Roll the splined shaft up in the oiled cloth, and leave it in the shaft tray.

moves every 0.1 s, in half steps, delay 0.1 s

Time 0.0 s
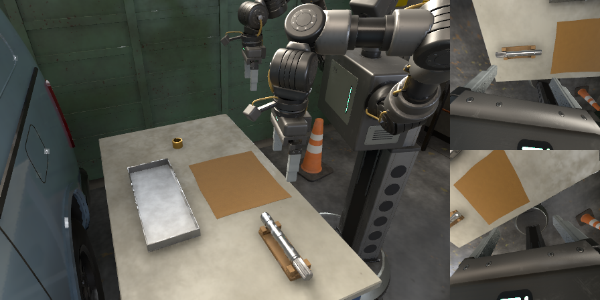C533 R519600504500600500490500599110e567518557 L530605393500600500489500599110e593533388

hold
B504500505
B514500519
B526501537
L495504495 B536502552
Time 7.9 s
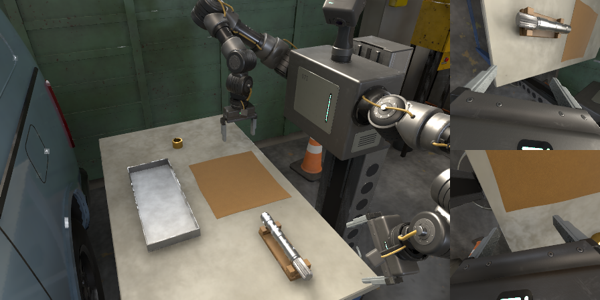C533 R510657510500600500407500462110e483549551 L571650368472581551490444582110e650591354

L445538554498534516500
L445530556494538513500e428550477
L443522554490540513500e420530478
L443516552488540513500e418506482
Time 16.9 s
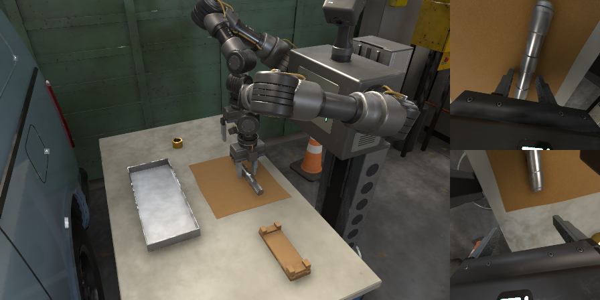C533 R510657510500600500407500462110e483549550 L515671468499600500593500538045e525572415

hold
hold
hold
hold
R509504493500500500460 L500484500
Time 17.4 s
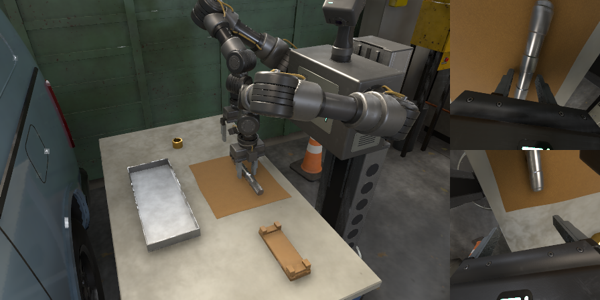C533 R510657510500600500407500462110e483549550 L515671468500600500593500538045e525572415

R518508484500500500460 L504466498
R532512472500500500460 L520456488
R541516463 L539456477500500500481
R543520459500500500460 L557474461
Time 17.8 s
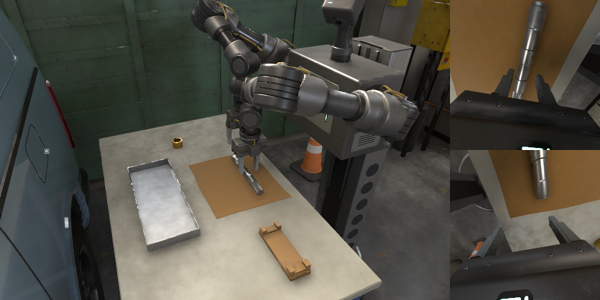C533 R514659506500600500407500462088e483550544 L518664467499600500593500538045e527568413

R539522462498500500460 L572498452
R529522473498500500460 L578510451e521496456
R518524484500500498460 L576514453
R509524493500500498471 L561516461
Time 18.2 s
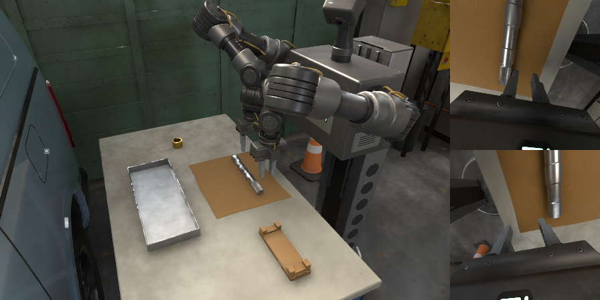C533 R522664499500600500407500462048e485553529 L533664456499600501593501538026e532565404

R504524497 L544520473
R502524498 L524524485
R500524500e500518482 L511528493
R500524500 L504530498
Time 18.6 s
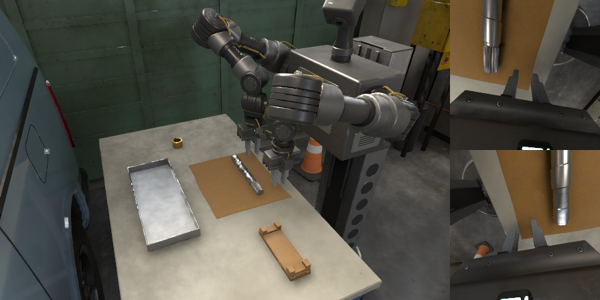C533 R523669498500600500407501463026e484559525 L541668451499600501593501538026e533568399

R500520500 L500526500
R500512500 L500516500
R500504500
hold
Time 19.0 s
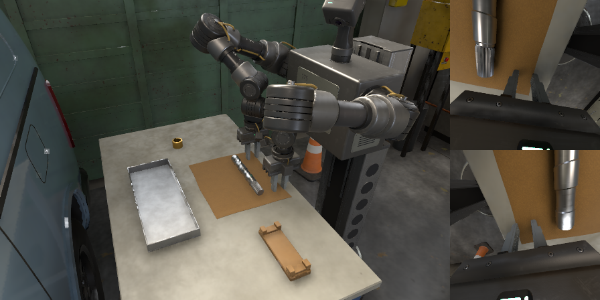C533 R522673498501600500407501463026e484562523 L541673451500600500593500538026e531573399

hold
hold
R500502500 L500502502
R500504500 L500504502
L500506500
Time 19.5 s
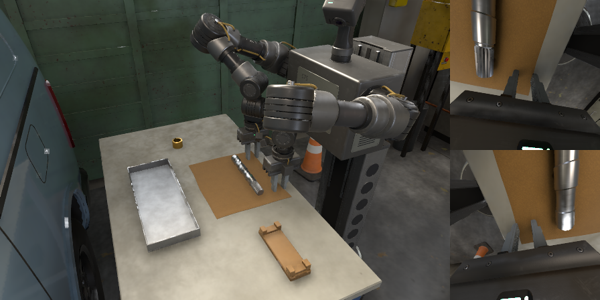C533 R523673498500600500407500463026e484562523 L541673451499600500593500538026e531573399

R500504500500500500490 L500506500500500500490
R496504500500500500490 L496504498
R492504497500500500490 L492504497500500500490
R490504497500500500490 L491504495500500500493
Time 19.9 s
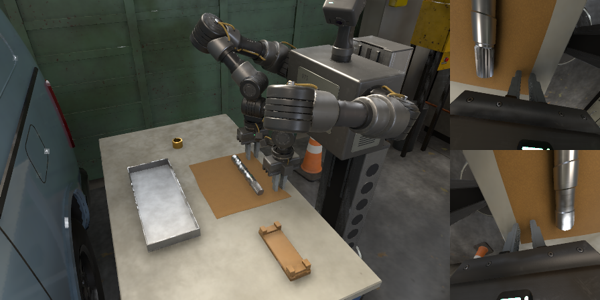C533 R522673498500600500407500462016e483562523 L541673451500600500593500538014e531573399

R490504497500500500492 L489504495500500500493
R488504497500500500492 L489504495
R490504497 L490504497500500500495
R492504497500500500495 L494506497
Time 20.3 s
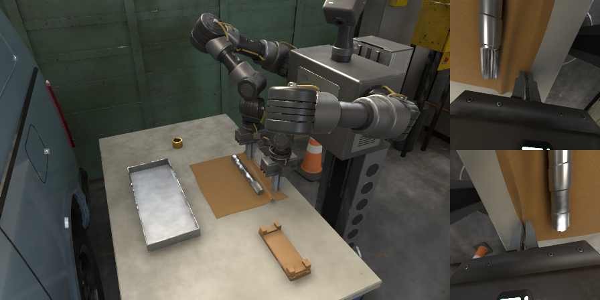C533 R520673497501600500407500462006e483562524 L539673450500600500593500538000e532574398

hold
hold
hold
L506504501
R498504500 L514504504
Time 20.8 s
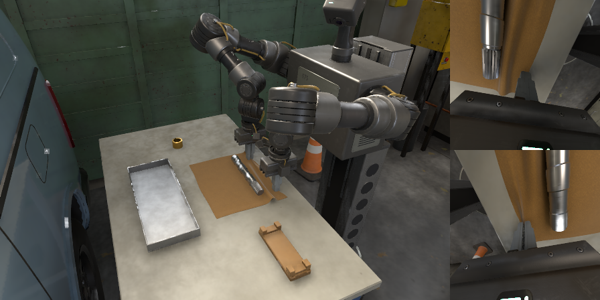C533 R520673497501600500407501462002e482563525 L539673450500600500593500538000e532574397

L517504506
L519504508e493494523
L519504510e497456542
L513502506e506420563
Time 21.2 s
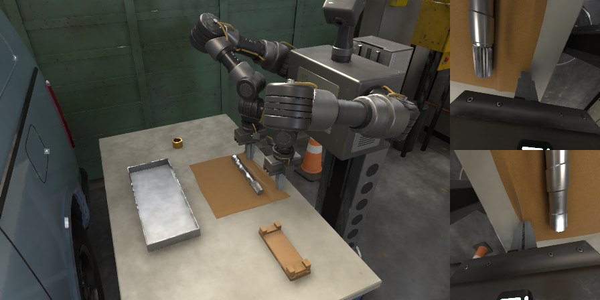C533 R520673497501600500407501462002e482562525 L543673452499600500593501538000e531573400

L508496503e514414564
L502490500500500498526e518426551
L491488495e518454518
L481490490e515480492
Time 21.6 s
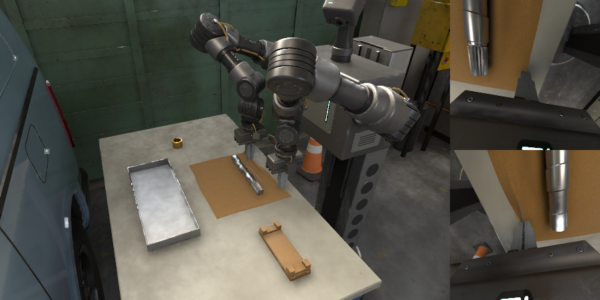C533 R520673497501600500407501462002e482563525 L544672452500600500593500538003e533556413

Le508496487
hold
hold
hold
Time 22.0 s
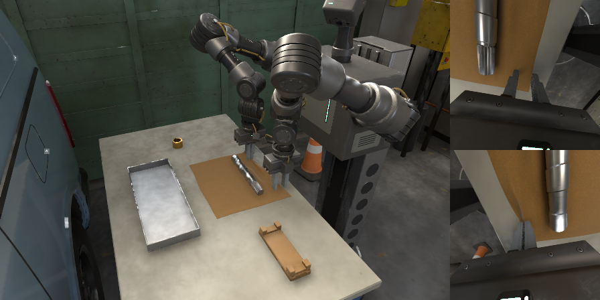C533 R520673497501600500407501462002e483562525 L542671451500600500593500538026e535554412

L498500500
hold
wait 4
L498502500
hold
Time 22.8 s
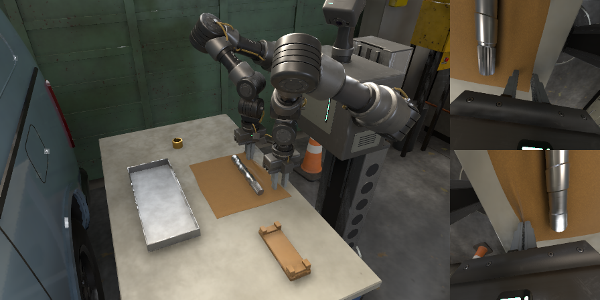C533 R520673497501600500407501462002e483562525 L541671451500600500593500538026e535554412

hold
hold
L498506500
L498512500
L498514500
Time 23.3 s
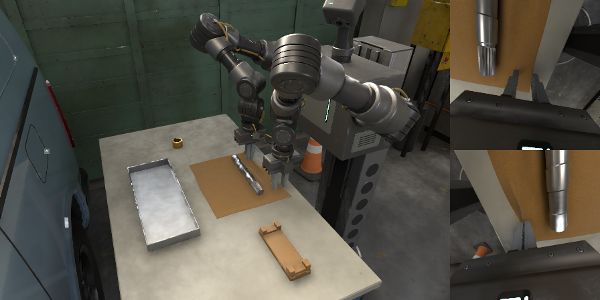C533 R520673497501600500407500462002e483562525 L541671451500600500593500538026e535554412

L498510500
hold
hold
hold
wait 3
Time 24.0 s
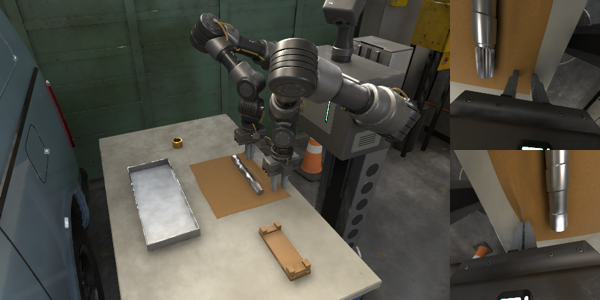C533 R520673497500600500407500462002e483563525 L541673451500600500593500538026e534556412

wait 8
L498504500500500498500
hold
L500504500
hold
hold
hold
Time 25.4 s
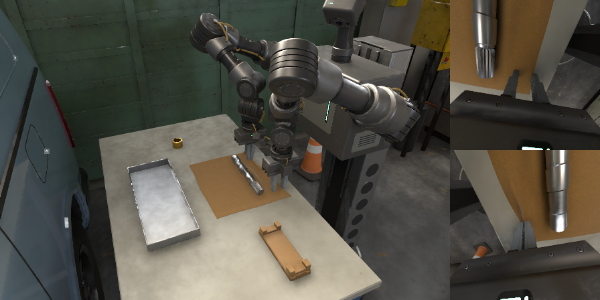C533 R520673497500600500407500462002e482563525 L541673451501600500593499538026e534556411

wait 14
L500506500502500498493
L498506500
L496506498500500500490
L494504497500500500493
L494504497500500498492
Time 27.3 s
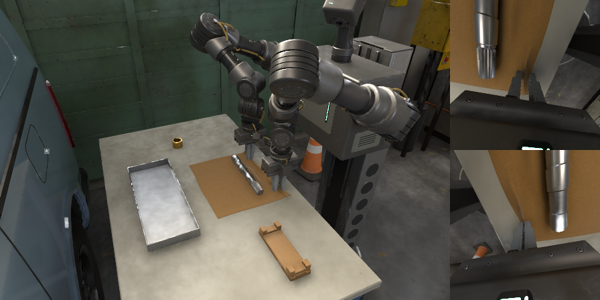C533 R520673497500600500407500462002e482562525 L540673451501600501593499538015e534556410

L494506497
L494506497500500500495
L494506497
L494506497
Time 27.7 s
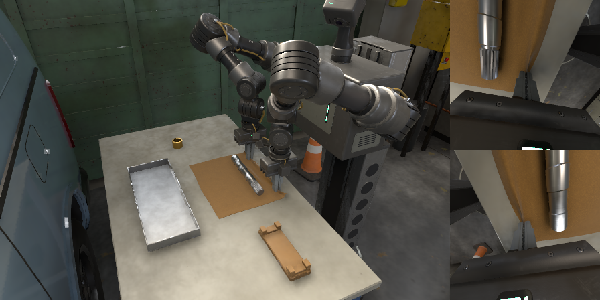C533 R520673497500600500407500462002e482563525 L539673451501600501593499538002e534556410

hold
L496504498
hold
hold
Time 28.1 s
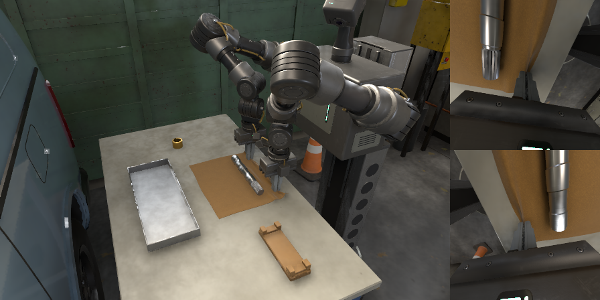C533 R520673497500600500407500462002e483563525 L539673450501600501593499538002e534556409

hold
R494486497 L494488497
R487468494502500496500 L487470494500500498500
R479456491503500494500 L479456491500500496500
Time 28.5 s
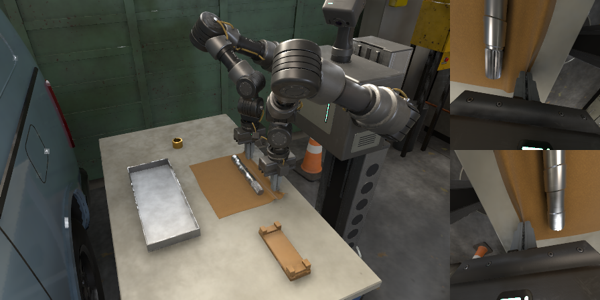C533 R519671497501600500407501462002e483562525 L538671450501600501593498538002e535556409

R473456491503500494500 L473454489503500494500
R463462485503500492500 L464462483503500492500
R456474481503500490500 L456474481503500492500
R452492480503500490500 L450492480503500490500
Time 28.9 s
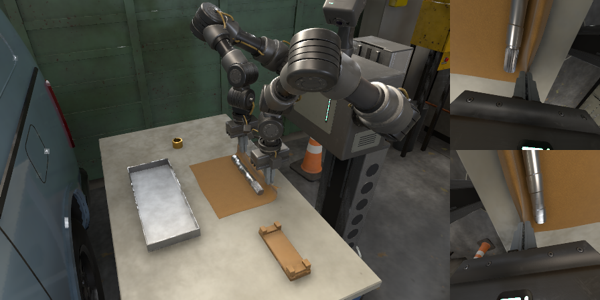C533 R512662494506600502408507462002e482556534 L531662447506600503592493538002e542550403

R454510482505500491500e489514505 L454508482503500490500
R462520485505502491500e491520495 L462520483503500490500e482540480
R469522486503500492500 L469524486503500492500e480546481
R469520486 L469522486502500496500e485530492
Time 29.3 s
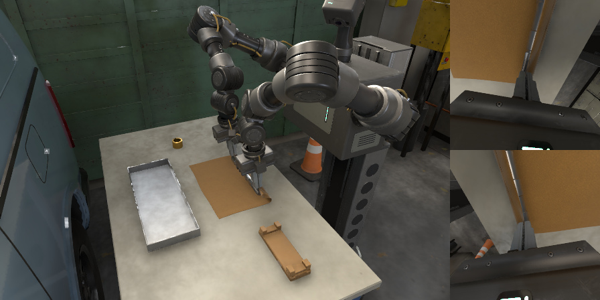C533 R503664490514599506408515463002e480558536 L522664443514599505592485537002e541554399

R465518486 L465518486
R467514490 L469512488
R473512491500502502512 L473510491500500502512e492520497
R485506494 L485508494e495516495
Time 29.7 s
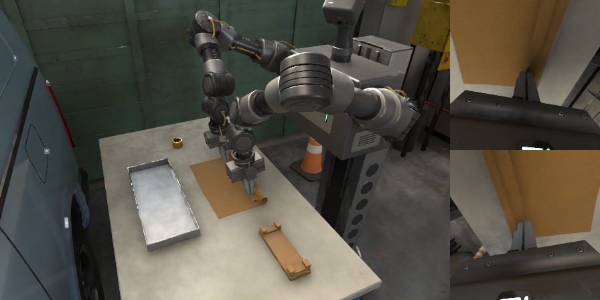C533 R496667488515599506409516463002e479562535 L515667441515599506592484537002e538559398

R496502498500500500500 L494502497500500500500e498506496
hold
R500496500 L502496502
R494482497 L496482500
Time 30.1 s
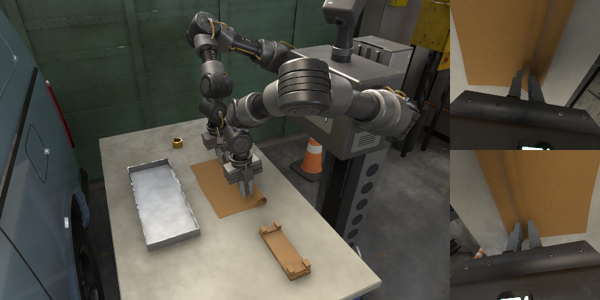C533 R495668487515599506408516463014e478563535 L514668440514599506592484537014e537561397

R493470493500502500506 L490470499500498500506
R503474488502516502500 L493476509498484500500
R518488484504530502500 L501490524494470499500
R527498495506534503500 L515498526494464497500
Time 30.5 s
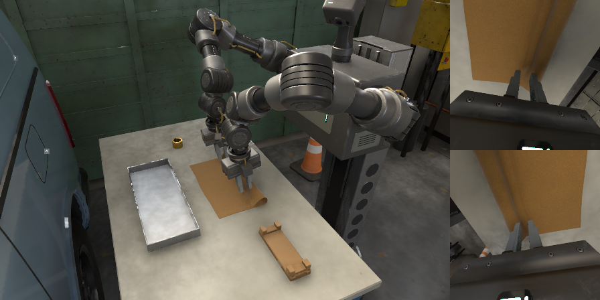C533 R495663485514599505406515471020e480560535 L513663441514599506588485545020e538558398

R531502508506536501500 L526500517494464497500
R533502512506538501500e500500504 L533500514496464498500
R535500512506536503500 L535500514496464498500
R535500514506536503500 L535500514494464497500e502496496
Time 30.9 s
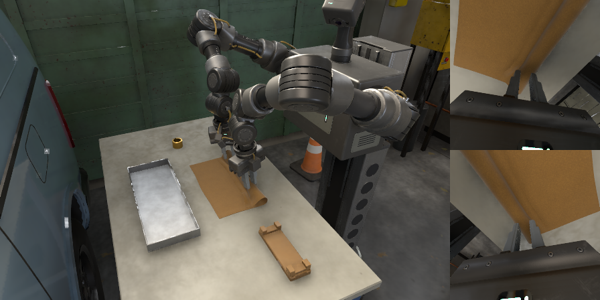C533 R502663486515599506401515498020e480561534 L518663446514599506573485567020e538559398

R533502514506536503500 L533502512494462497500e500496502
R525508511506536501500 L525510511494462497500
R511516505504534500500 L511516505496466498500
R481516492502522500500 L481516492498480498500
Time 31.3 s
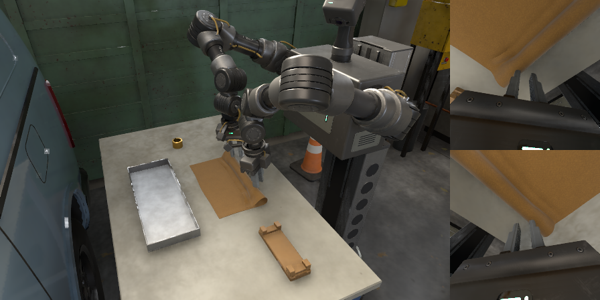C533 R508664489514599506404512525020e479561534 L524665448514599506551488585020e538559398

R454512482502508500500 L454512480
R438514476 L441516475
R435516474 L437516472
R437514474e501510488 L437516472500500500500e489512511
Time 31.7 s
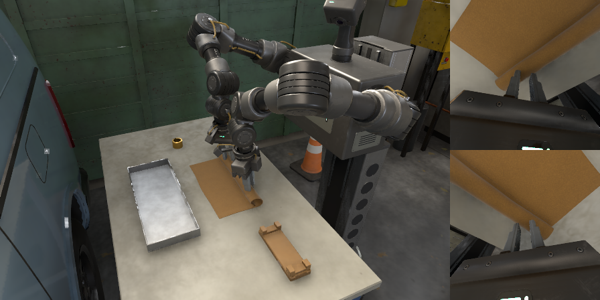C533 R499665485514599506406512532020e478564534 L515665444514599506546488588019e537562398

R436516476e502510484 L437518474
R437522474e500516480 L437522472500500500497
R440524477 L441526475
R463522485 L464522483
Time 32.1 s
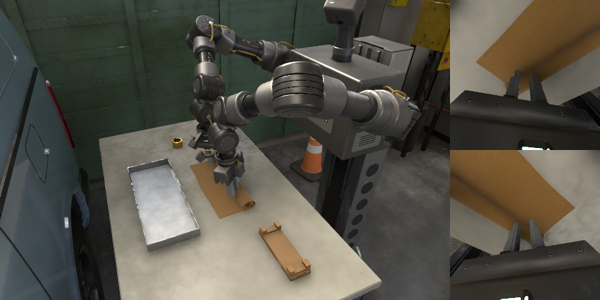C533 R486667480515599506406513532020e478566531 L502667439515599507545487588019e534564400

R488512497 L489510493498502502500
hold
hold
hold
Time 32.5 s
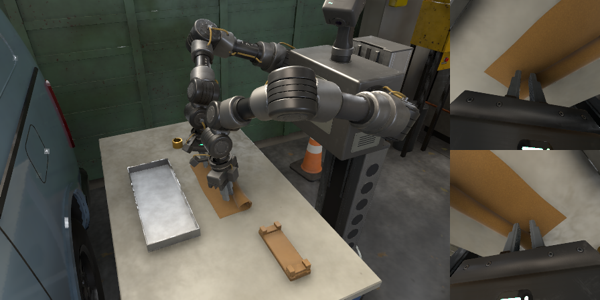C533 R483668479515599506406512532020e478568529 L499669438514599506546488588017e533566401

L498502500500500500503
hold
hold
hold
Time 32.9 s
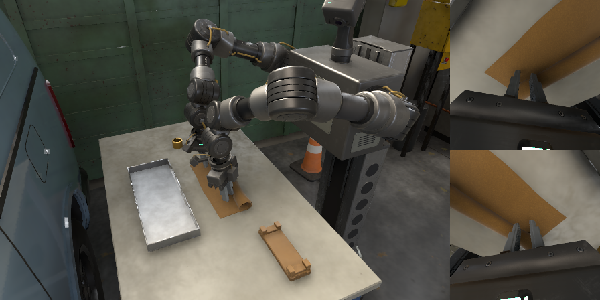C533 R483669479515599506406512532020e478568529 L499669438514599506546488588020e533566401

hold
L500500500
hold
R502486500498500502500 L504486500500500502500
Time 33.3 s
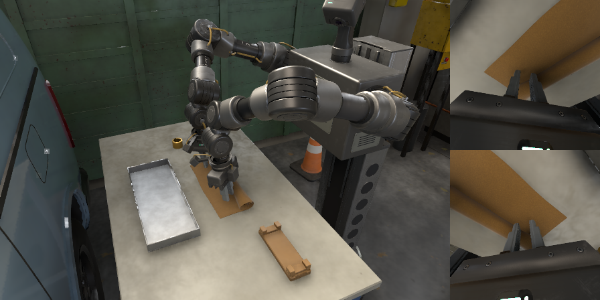C533 R483669479515599506406512531020e478568529 L499669438514599506546488588020e533566401

R508464503497500506500 L508464503497500506500
R535460514497500508500 L535460514497500508500
R575480529497500510500e505472523 L577482532497500508500e524470485
R579502532497500510500e502484514 L581502532497500508500
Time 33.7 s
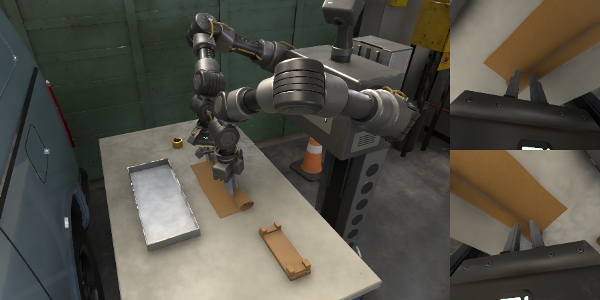C533 R488663481510599504405509531020e479563532 L504663440510599505546491588020e536562400

R548514520497500508500e500498504 L548514520497500508500
R502516500498500504500e496510498 L500516500497500506500
R463514485e497510494 L463512485
R442508477500500500500 L442506477
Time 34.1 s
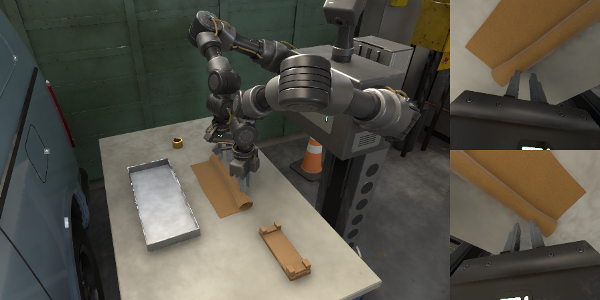C533 R495665484505600502405504531020e479562534 L511665443505600502547496588020e537560399

R437508474 L437510474500500500500
R435508474 L437508472
R435508474 L437508472500500500497
R437512474500500500497 L437512472500500500509
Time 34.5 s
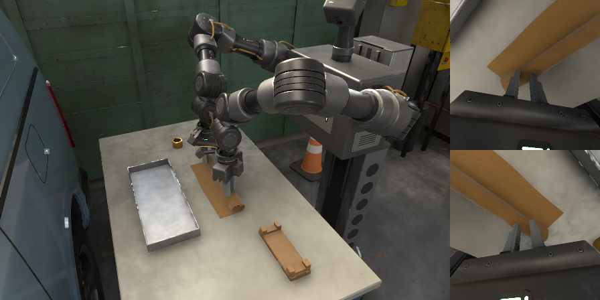C533 R482665478505600502405504531020e479564531 L498665438505600502547496588020e535562400

R439518474 L437518474
R454508482500500502500 L454510480e487522508
R482486496500500504500e508484497 L483484492498500504500e502502496
R525474511499500506500e508468515 L527474511497500506500
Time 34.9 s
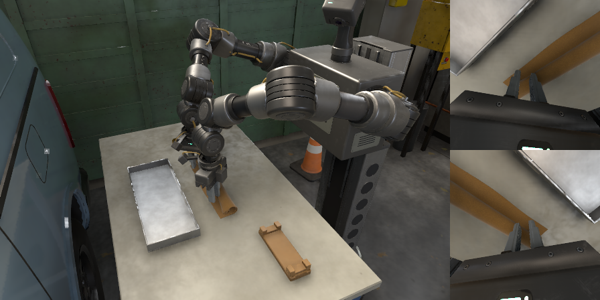C533 R471666474506600502405505531017e479567528 L487666433505600503546495588020e532566403

R573482529497500508500e503470529 L573482529497500506500
R579500532 L579502532497500506500
R546514520498500504503 L546516520498500504500
R500518500 L500518502500500502500
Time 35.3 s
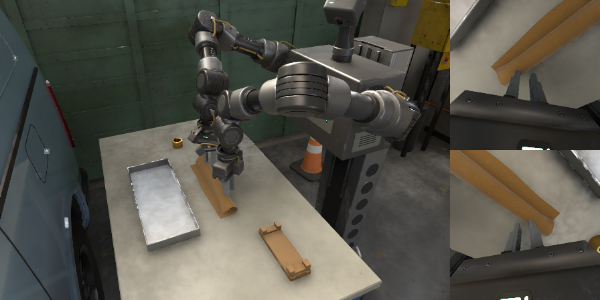C533 R484664479501600500405501531017e480562532 L500664438500600500547500588020e536563398

R463512485500500500500 L463512485
R446506477 L446506477
R439508474 L441508475
R437508474 L437508474
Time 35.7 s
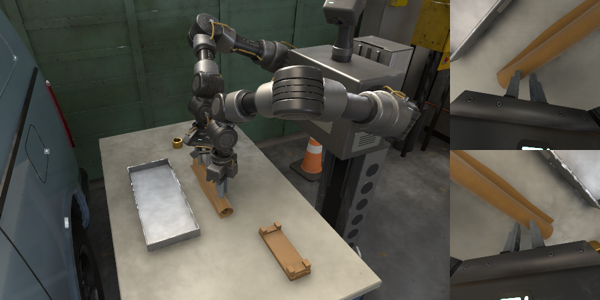C533 R477665476500600500405500531020e479564531 L493665435500600500547500589019e535565399

R437510474 L435510472e483512524
R435512474500500500497 L435512472
R437518474 L437518474
R450518482e496534479 L452518480
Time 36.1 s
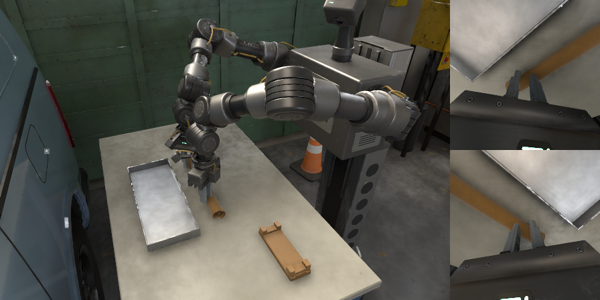C533 R464665471501600500405501531020e480567526 L480665430500600501547499589019e531567403

R475514493 L477514489
hold
hold
hold
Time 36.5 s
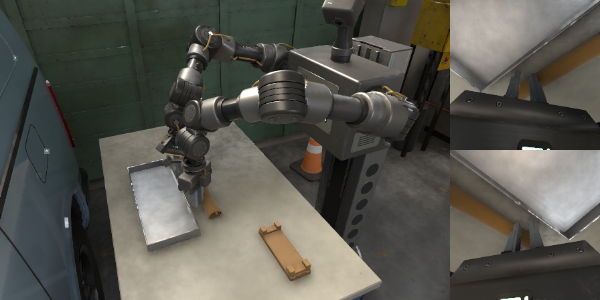C533 R459667469501600500405501531017e479571523 L475667428500600501547499589019e529570406

R500504502500500502503
hold
R500502502
hold
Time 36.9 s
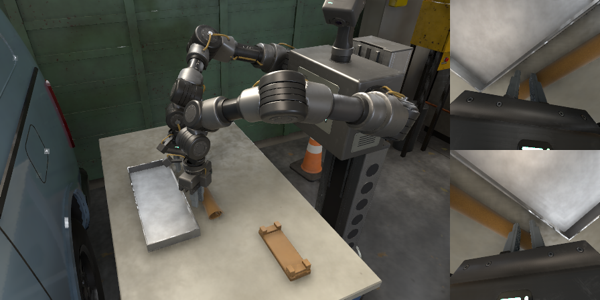C533 R459667469500600499405500531020e479571523 L475667428500600501547500589019e529570406

hold
R500502500
R500496500502494498500 L500498498500506500500
R500484500502482498500 L500486498498518500500e502498498
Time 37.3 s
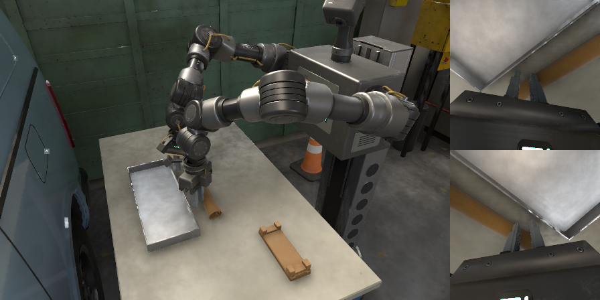C533 R459667469500600500405500531020e479571523 L475667428500600501547500588019e529570406

R508476503500468500540 L508478501498532500540
R521476509498454500540 L519476508500546500540
R533482514500444500540 L531482514500554500540
R540492517500442500531 L538492517500558500536
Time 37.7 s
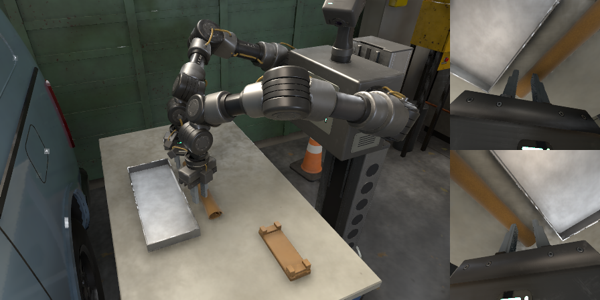C533 R462662470500600500400500504039e481567524 L478662429500600500569500572034e531567405

R537508515500448500500 L537508515500552500500
R525526509500460500500 L525526509500540500500
R512538503500472500500e488526501 L511538505500528500500e493526491
R502542500500482500500 L502542502500518498500e489536491
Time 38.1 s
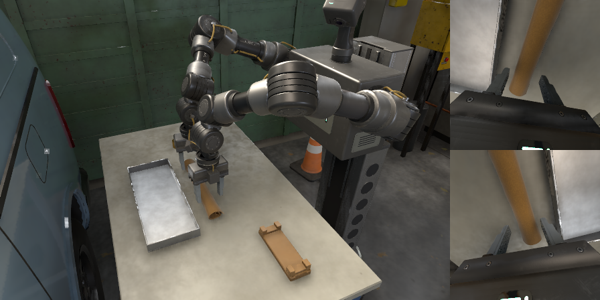C533 R468665473500600500405500469063e481564527 L484665432499600500590501544062e533565404

R498532500500490500460 L500532500500512498460
R500514500500496500460 L500514500500506500460
R502502500500498500460 L502502500500500502460
R502498500500500500460 L502500500500498500460
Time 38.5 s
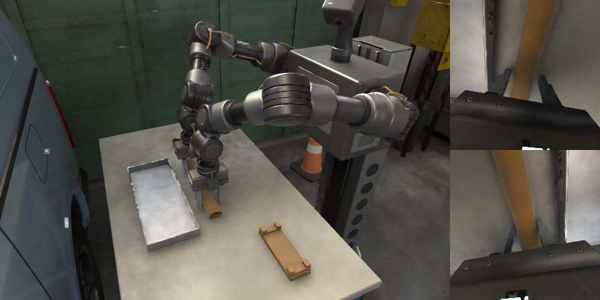C533 R468671473500600500407500462039e479569526 L484671432500600500593500537050e531570403

R502500500500500500490 L502500500500500500460
R500500500500500500490 L500500500500500500490
R502500500500500500490 L500500500500500500490
L500500500500500500490
